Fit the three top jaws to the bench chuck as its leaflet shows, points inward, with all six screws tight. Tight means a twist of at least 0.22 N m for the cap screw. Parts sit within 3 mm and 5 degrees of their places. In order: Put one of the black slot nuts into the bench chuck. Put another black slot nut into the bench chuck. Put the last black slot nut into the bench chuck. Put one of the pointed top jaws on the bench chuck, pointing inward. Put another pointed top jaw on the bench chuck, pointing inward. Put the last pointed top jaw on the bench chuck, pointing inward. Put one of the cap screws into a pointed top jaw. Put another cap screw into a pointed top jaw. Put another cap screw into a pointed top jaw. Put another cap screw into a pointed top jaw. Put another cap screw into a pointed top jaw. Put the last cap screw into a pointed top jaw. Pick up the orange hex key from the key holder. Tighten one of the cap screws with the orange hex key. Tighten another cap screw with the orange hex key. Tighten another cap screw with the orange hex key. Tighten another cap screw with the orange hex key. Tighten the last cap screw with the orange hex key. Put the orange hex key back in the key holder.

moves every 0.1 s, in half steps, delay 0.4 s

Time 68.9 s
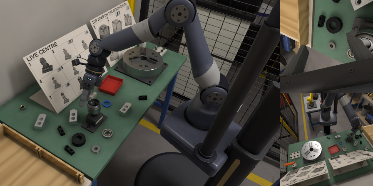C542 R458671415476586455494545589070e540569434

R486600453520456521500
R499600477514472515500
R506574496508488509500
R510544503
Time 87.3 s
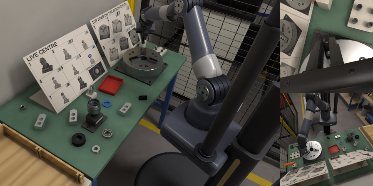C542 R525680581499588547600500502014e559585487

hold
hold
hold
hold
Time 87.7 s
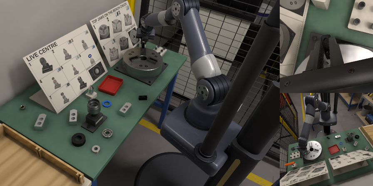C542 R526688582500588548600500501014e558590491

R500502494
R500508487
R499506485
R502500482
R502498475
R502498469
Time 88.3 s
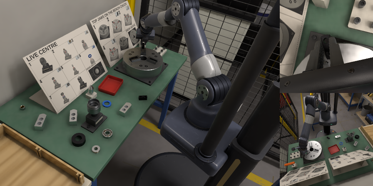C542 R526689581500588548600500501014e558590491

R502498463
R501498458
R501498465
R502498475
